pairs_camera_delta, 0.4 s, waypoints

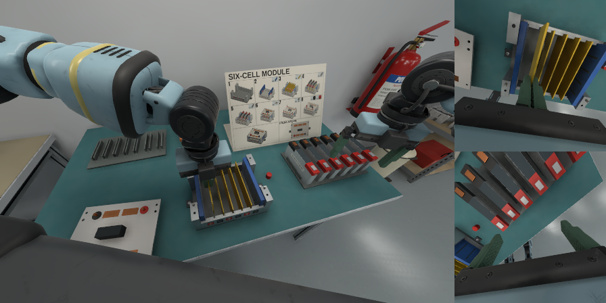R 355 16 410, 0 68 74, 96 20 -19, 110. L -51 81 401, 0 68 73, 97 -18 18, 2. Base. Head 9 48. Camera 477, 0 -67 -74

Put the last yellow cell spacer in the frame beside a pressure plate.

R: position x=+0 y=+0 z=-1 | L: position x=+0 y=+12 z=+13 rotation rx=+0.4 ry=+0.2 rz=+0.1 grip=-2 | base forward=+0 left=+0 turn_left=+0.0
